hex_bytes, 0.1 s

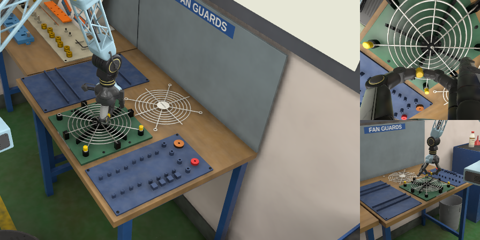R -180 1070 1293, 1 100 5, 17 -5 98, 12, tips 0 -20 157, 30 106 172, 0 15 159, -30 94 176. Camera 1164, 7 63 77, 99 -11 0

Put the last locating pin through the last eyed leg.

96F83A805800800800FFF800800800800800800800800800800800800
